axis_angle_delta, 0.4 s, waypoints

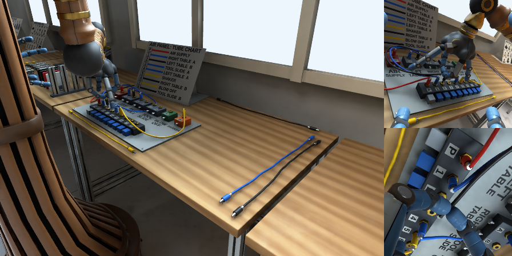R 310 105 89, 0 0 -100, 97 -24 0, 0, tips 0 -8 164, 130 0 171, 0 10 164, -121 0 175. L 122 298 244, 84 -55 2, -19 -26 95, 195, tips 0 110 179, 110 0 179, 0 -109 179, -109 0 179. Camera -220 -1006 505, 63 64 -44, 72 -70 0

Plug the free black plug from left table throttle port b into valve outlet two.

right position: 0.1 0.0 0.0; gripper: 0.0; thumb: 0.0 0.5 -0.4; index: 0.2 0.0 -0.2; middle: 0.0 -0.8 -0.5; ring: 0.0 0.0 -0.1
left position: 0.0 0.0 0.0; thumb: 0.0 0.1 0.0; index: 0.0 0.0 0.0; middle: 0.0 0.0 0.0; ring: -0.1 0.0 0.0
